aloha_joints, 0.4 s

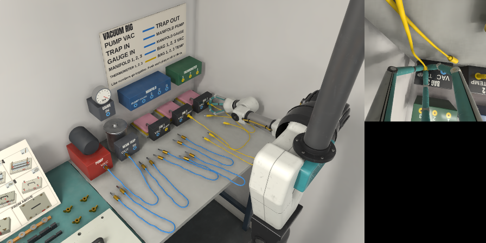R joints 10 38 -9 68 33 -15 -61, 687 -608 34, 87 -14 -47, 31 90 32, 6, tips 0 -10 198, 9 5 198, -5 5 197. Torso joints 532. Base. Camera -149 555 1101, 51 -57 -64, -74 -67 0
[0.174, 0.669, -0.158, 1.184, 0.572, -0.263, -1.064, 0.03, 0.000, -0.010, 0.198, 0.009, 0.005, 0.198, -0.005, 0.005, 0.197, 0.532, 0.000, 0.000, 0.000]

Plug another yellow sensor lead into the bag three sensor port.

[0.148, 0.666, -0.139, 1.208, 0.556, -0.266, -1.055, 0.12, 0.000, 0.010, 0.190, -0.017, -0.011, 0.184, 0.018, -0.011, 0.185, 0.532, 0.000, 0.000, 0.000]
